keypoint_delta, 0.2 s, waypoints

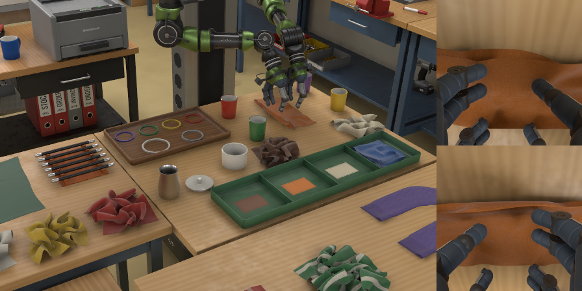R 227 959 1950, 6 100 3, -53 1 85, 46, tips 0 -32 146, 12 31 146, -12 31 147. L 296 958 1987, -6 100 -3, 44 0 -90, 46, tips 0 33 146, 12 -31 147, -12 -31 146. Base. Camera 1003, 1 50 86, 100 -1 0

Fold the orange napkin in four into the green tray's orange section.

R500513500503499497500499506t500500500i500501500m500501500 L499513499503499496499499504t500500499i500500500m500500500 B500500500
